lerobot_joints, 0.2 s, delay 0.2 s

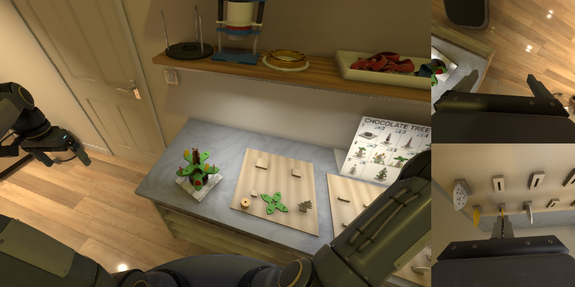R joints 44 39 -42 86 -16 17 59, 163 -773 913, -21 -53 -82, 93 -36 0, 2. L joints 4 11 -25 78 -13 82 -28, 400 463 1164, 0 0 -100, 0 100 0, 110. Torso joints 570. Base. Camera 53 -3 1586, 70 -2 -71, -3 -100 0
{"right_j1.pos": 44.3, "right_j2.pos": 39.2, "right_j3.pos": -41.5, "right_j4.pos": 85.8, "right_j5.pos": -15.9, "right_j6.pos": 16.6, "right_j7.pos": 59.1, "right_grip.pos": 2, "left_j1.pos": 3.9, "left_j2.pos": 11.2, "left_j3.pos": -25.4, "left_j4.pos": 78.3, "left_j5.pos": -13.0, "left_j6.pos": 82.0, "left_j7.pos": -27.7, "left_grip.pos": 100, "t1.pos": 569.6, "forward.pos": 0.0, "left.pos": 0.0, "turn_left.pos": 0.0}

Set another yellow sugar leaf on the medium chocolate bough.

{"right_j1.pos": 43.8, "right_j2.pos": 37.7, "right_j3.pos": -41.7, "right_j4.pos": 85.9, "right_j5.pos": -16.1, "right_j6.pos": 17.7, "right_j7.pos": 58.5, "right_grip.pos": 3, "left_j1.pos": 3.9, "left_j2.pos": 11.2, "left_j3.pos": -25.4, "left_j4.pos": 78.4, "left_j5.pos": -13.0, "left_j6.pos": 82.0, "left_j7.pos": -27.7, "left_grip.pos": 100, "t1.pos": 569.6, "forward.pos": 0.0, "left.pos": 0.1, "turn_left.pos": 0.0}
